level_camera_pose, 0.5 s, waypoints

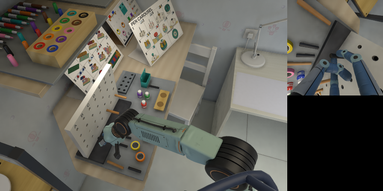R -198 840 416, -47 87 16, -82 -50 29, 18, tips 0 28 99, 13 4 147, -10 2 146. Camera 938, -3 78 62, 100 4 0
R450710354453587516418450529018t500500500i500500500m500500500

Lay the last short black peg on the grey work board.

R464723345462592513413460531004i490497495m510499496
